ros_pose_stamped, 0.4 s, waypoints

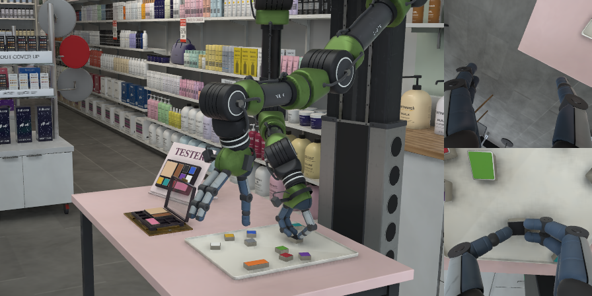R 304 74 878, 0 0 -100, -12 -99 0, 17, tips 0 -17 129, 12 17 130, -12 17 130. L 736 220 1065, 30 0 -95, -95 0 -30, 126, tips 0 75 145, 12 -74 147, -12 -74 147. Base. Camera 1583 1071 1439, -69 -70 -19, -71 70 1
right_pose: {position: {x: 0.3036, y: 0.0738, z: 0.8776}, orientation: {x: 0.998, y: -0.062, z: -0.001, w: 0.000}}
right_gripper: {position: 0.0167}
right_thumb: {thumb_x: 0.0000, thumb_y: -0.0172, thumb_z: 0.1294}
right_index: {index_x: 0.0115, index_y: 0.0168, index_z: 0.1303}
right_middle: {middle_x: -0.0115, middle_y: 0.0166, middle_z: 0.1304}
left_pose: {position: {x: 0.7356, y: 0.2204, z: 1.0651}, orientation: {x: -0.699, y: 0.699, z: -0.107, w: 0.108}}
left_gripper: {position: 0.1261}
left_thumb: {thumb_x: 0.0000, thumb_y: 0.0752, thumb_z: 0.1454}
left_index: {index_x: 0.0115, index_y: -0.0741, index_z: 0.1465}
left_middle: {middle_x: -0.0115, middle_y: -0.0741, middle_z: 0.1465}
base: {forward: 0.0000, left: 0.0000, turn_left: 0.000}

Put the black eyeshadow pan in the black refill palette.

right_pose: {position: {x: 0.3327, y: 0.0324, z: 0.9170}, orientation: {x: 0.997, y: -0.076, z: -0.001, w: -0.001}}
right_gripper: {position: 0.0020}
right_thumb: {thumb_x: 0.0000, thumb_y: -0.0115, thumb_z: 0.1268}
right_index: {index_x: 0.0115, index_y: 0.0128, index_z: 0.1286}
right_middle: {middle_x: -0.0115, middle_y: 0.0113, middle_z: 0.1283}
left_pose: {position: {x: 0.7354, y: 0.2202, z: 1.0653}, orientation: {x: -0.699, y: 0.699, z: -0.107, w: 0.108}}
base: {forward: 0.0001, left: 0.0000, turn_left: 0.000}
